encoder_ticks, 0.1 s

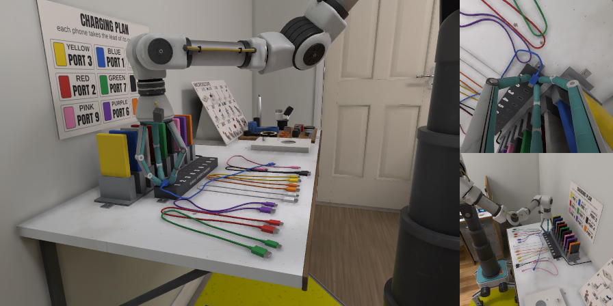R joints 38 8 -54 72 32 -93 39, 581 -44 47, -1 -6 -100, 99 13 -2, 16, tips 0 -21 201, 9 7 200, -10 7 200. Torso joints 520. Base. Camera 214 562 286, 30 -92 -25, -95 -30 -2
2479,2136,1430,2864,2409,986,2491,16,0,-21,201,9,7,200,-10,7,200,520,0,0,2048

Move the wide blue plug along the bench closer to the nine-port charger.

2476,2138,1431,2876,2408,978,2495,14,0,-17,202,9,6,200,-9,7,200,520,0,0,2048
